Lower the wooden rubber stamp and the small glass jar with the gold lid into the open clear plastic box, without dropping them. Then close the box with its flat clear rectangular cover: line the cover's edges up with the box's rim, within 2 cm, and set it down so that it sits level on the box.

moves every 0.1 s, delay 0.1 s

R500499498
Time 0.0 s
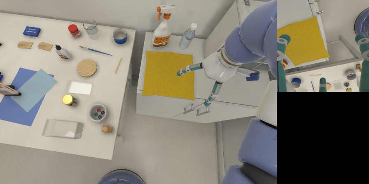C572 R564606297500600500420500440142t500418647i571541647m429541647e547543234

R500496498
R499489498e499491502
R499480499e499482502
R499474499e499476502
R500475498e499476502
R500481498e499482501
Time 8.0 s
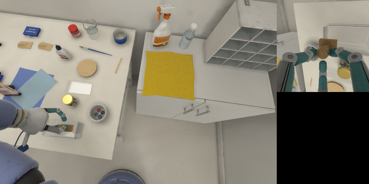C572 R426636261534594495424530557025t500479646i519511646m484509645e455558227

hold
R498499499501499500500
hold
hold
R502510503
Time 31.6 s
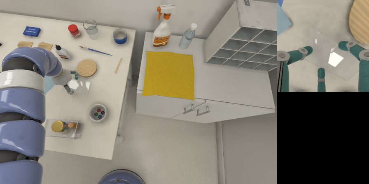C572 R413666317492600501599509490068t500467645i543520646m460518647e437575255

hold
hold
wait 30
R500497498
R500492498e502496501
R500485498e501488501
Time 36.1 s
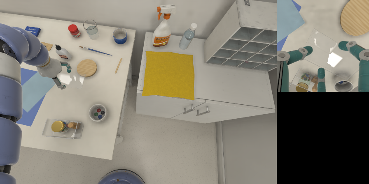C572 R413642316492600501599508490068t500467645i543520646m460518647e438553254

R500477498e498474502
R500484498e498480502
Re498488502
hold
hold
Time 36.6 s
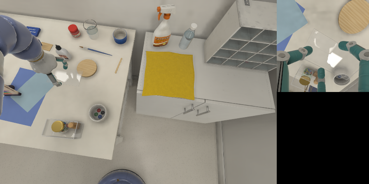C572 R413635317492600501599508489068t500467645i543520646m460518647e438546255

hold
hold
hold
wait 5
R499500488
R498502478
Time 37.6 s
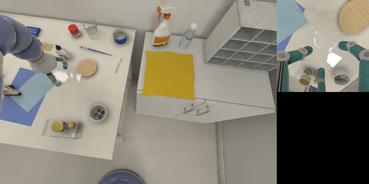C572 R412635316492600501599509489068t500467645i543521646m460518647e438547254

R498504470
R498506468e514519477
R499507467500500499500
R497507466
R495506464500500498500
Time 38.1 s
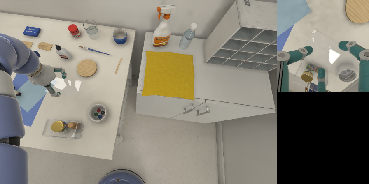C572 R412638302492600502599508490068t500467645i543521646m460518647e446557242

R497507461
R496507457499500498500
R497509453498500497500
R497509452498500497500
R496508452499500498500e518510482
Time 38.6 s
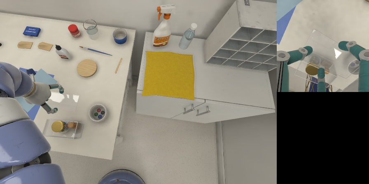C572 R410642283497600501599503490068t500467645i543520646m460518647e456565233

R497508452499500498500e517510483
R497506453499500498500e514508485
R496507456499500498500
R496506460
R497505468499500499500
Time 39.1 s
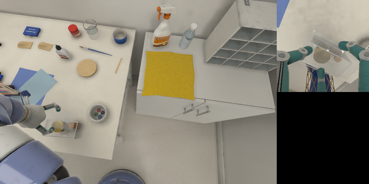C572 R408646264499600501599501490068t500467645i543520646m460518647e463569226

R499504475
R500503486
hold
R499499498499500500500
hold
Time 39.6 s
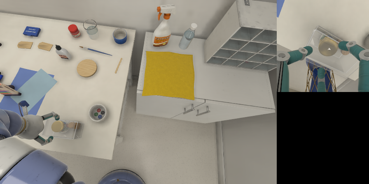C572 R408647257500600500599500490068t500467645i543520646m460518647e465571224

hold
R500502497500499500500
R500507496500498500500
R500509496
R499508498
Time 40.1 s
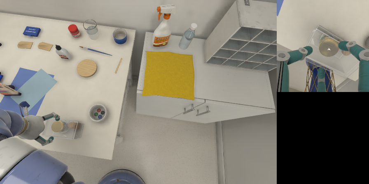C572 R408650257500600500600500492068t500467645i543520646m460518647e464572223

hold
R500502499
R501502500
R502502500
R503502501
R503502502
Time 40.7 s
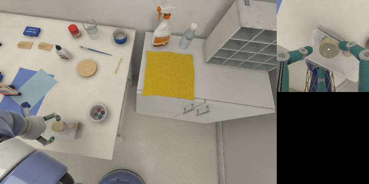C572 R408650257500600500600500492068t500467645i543520646m459518647e464573223

R504502502
R504501502
hold
hold
hold
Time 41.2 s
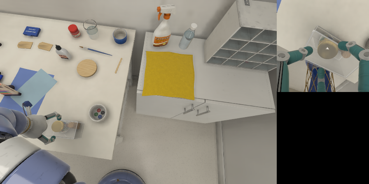C572 R409651258499600500600501492067t500467645i543520646m459518647e465573223

R503499499501500506500
R504497499501500511500m511497498
R503496499501500511500t500494501i493500500m507500499
Rt500485502i500504500m498505500
R500498498t500480501i505507500m493508500
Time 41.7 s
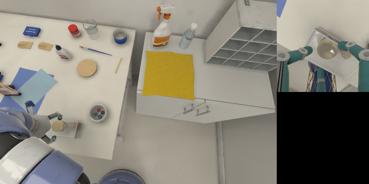C572 R410650258489599501599511492069t500464646i542520647m459518647e473574222

Rt500484501i506507500m492509500
Rt500491500m494507500
hold
R500499499m500501500
R500497499
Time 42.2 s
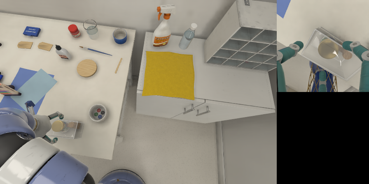C572 R410650258488599501599512492095t500445647i548528647m452528647e474574222

R500489499
R501478498t500494500i505503500m495503500
R501468498500500499500t500488500i510506500m490506500
R500461498500500498500e501477510
R498455499500500496500
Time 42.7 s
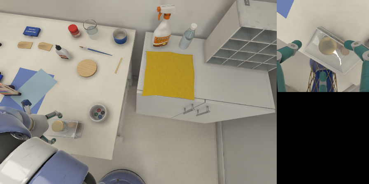C572 R410642258489599501599511492110t500437647i554532647m446531647e475569224

R497453499499500495500
R498459500499500495500
R498469500i501500500
R499482499
R499491499
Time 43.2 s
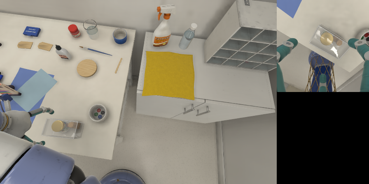C572 R410625258494600501599506492118t500433647i558534647m442533647e473560228

R499496499500500499500
R499498499
hold
hold
hold
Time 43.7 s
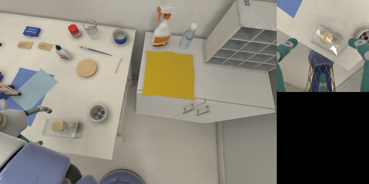C572 R410624258495600501600505492118t500433647i558534647m442533647e472560229

hold
hold
hold
hold
hold
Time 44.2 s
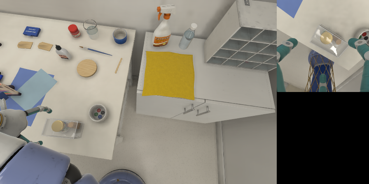C572 R410624258495600501600505492118t500433647i558534647m442533647e472560229

hold
hold
hold
hold
hold
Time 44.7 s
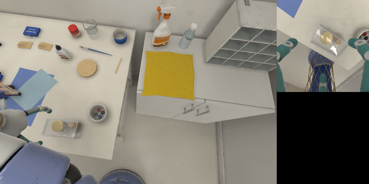C572 R410624258495600501600505492118t500433647i558534647m442533647e472560229

done
